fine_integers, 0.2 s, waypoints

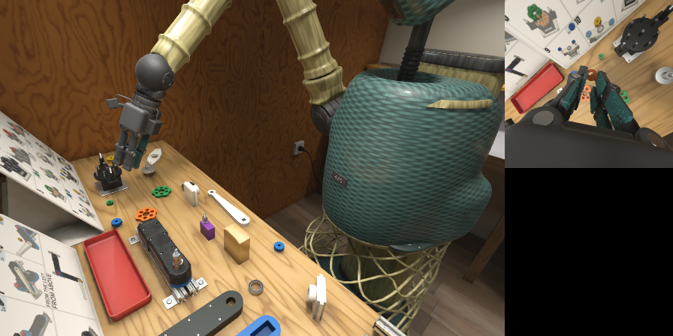R 751 -191 153, 42 1 -91, -60 -75 -29, 17. Base. Camera 722 489 485, -38 -78 -49, -91 41 4
75110,-19118,15279,-27278,10320,-5938,1658,0,0,0

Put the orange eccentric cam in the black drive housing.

75112,-18955,15171,-27303,10333,-5938,3,12,0,-167
